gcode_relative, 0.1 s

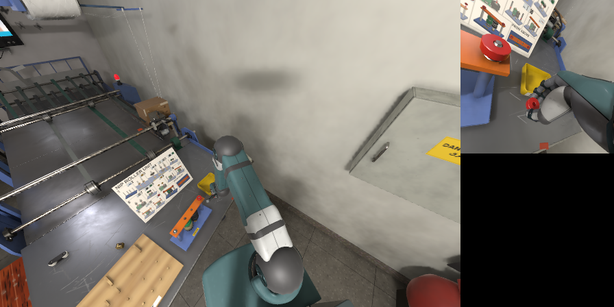R 566 62 95, 0 0 -100, 100 9 0, 21, tips 15 27 124, 24 64 125, 6 62 125. Base. Camera 18 146 993, 68 -24 -69, -33 -94 0

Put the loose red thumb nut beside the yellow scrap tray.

G91 G1 X2.5 Y-6.9 Z-18.6 A-0.1 B-0.2 C-0.8 S5.7
